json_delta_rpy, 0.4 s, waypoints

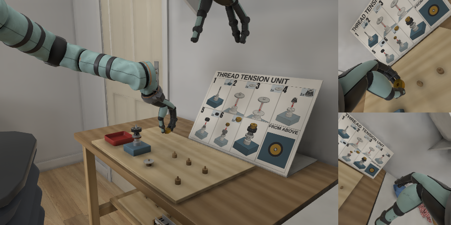R 511 37 382, 0 0 -100, 100 0 0, 81, tips 13 -10 103, 18 89 104, 3 89 105. L 511 341 107, -2 0 -100, -88 -47 2, 19, tips 13 -23 105, 20 -55 105, 5 -55 105. Base. Camera 234 -438 367, 33 91 -24, 94 -35 -1

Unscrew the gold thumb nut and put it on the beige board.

{"right": {"position": {"x": -1.0, "y": 0.2, "z": 0.5}, "rotation": {"roll": 0.0, "pitch": -0.1, "yaw": 0.0}}, "left": {"position": {"x": 18.9, "y": -19.3, "z": -49.8}, "rotation": {"roll": 0.3, "pitch": -0.6, "yaw": -1.0}, "grip": 0.04, "thumb": {"thumb_x": 0.6, "thumb_y": -12.6, "thumb_z": -3.2}, "index": {"index_x": -0.5, "index_y": 6.9, "index_z": -1.9}, "middle": {"middle_x": 0.0, "middle_y": 5.0, "middle_z": -1.7}}}
